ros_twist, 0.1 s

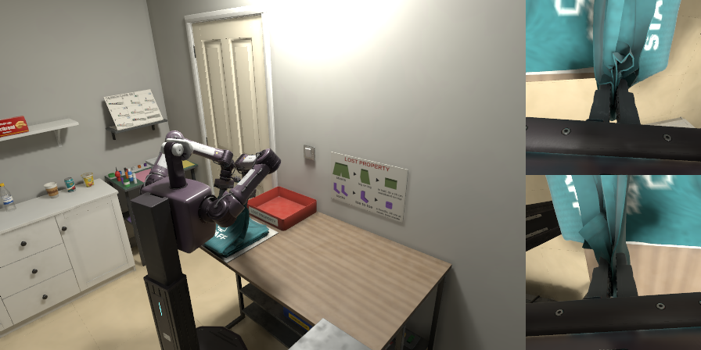R 405 -60 221, -33 8 -94, 92 -19 -34, 6. L 444 122 222, -33 8 -94, -92 19 34, 6. Base. Camera -857 -1114 1100, 75 54 -39, 56 -83 -7

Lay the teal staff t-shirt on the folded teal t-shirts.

right_twist: {linear: {x: 0.037, y: -0.005, z: -0.029}, angular: {x: 0.00, y: 0.00, z: 0.00}}
right_gripper: {position: 0.006}
left_twist: {linear: {x: 0.037, y: -0.009, z: -0.030}, angular: {x: 0.00, y: 0.00, z: 0.00}}
left_gripper: {position: 0.005}
cmd_vel: {linear: {x: 0.000, y: 0.000}, angular: {z: 0.00}}
